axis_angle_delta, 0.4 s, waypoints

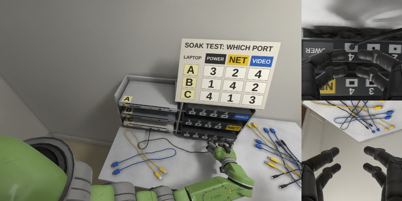R 499 -520 1110, 70 -26 -66, 34 94 0, 45, tips 18 -30 146, 18 31 146, -18 31 146, -18 -31 147. L 621 -129 875, 89 28 -37, -30 95 -1, 16, tips 19 16 130, 18 -16 131, -18 -16 130, -18 16 131. Base. Head 25 41. Camera 110 32 1523, 68 32 -66, 42 -91 0

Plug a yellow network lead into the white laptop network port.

right position: 0.0 0.0 0.0; gripper: 4.5; thumb: 0.0 0.0 0.0; index: 0.0 0.0 0.0; middle: 0.0 0.0 0.0; ring: 0.0 0.0 0.0
left position: -5.6 -1.8 3.0; rotation: -0.29 0.96 -0.01 20.5; gripper: 1.7; thumb: 0.0 0.0 0.0; index: 0.0 0.0 0.0; middle: 0.0 0.0 0.0; ring: 0.0 0.0 0.0
base: 0.0 0.0 0.0
